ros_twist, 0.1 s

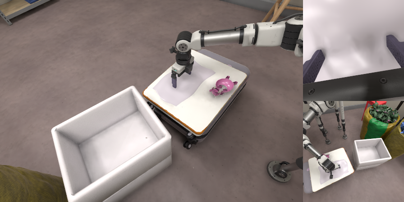R 723 -178 262, 0 -1 -100, -3 -100 1, 110. Camera 405 296 897, 45 -35 -82, -73 -68 -11

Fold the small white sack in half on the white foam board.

twist: {linear: {x: 0.000, y: 0.000, z: -0.020}, angular: {x: 0.00, y: 0.00, z: 0.00}}
gripper: {position: 0.110}
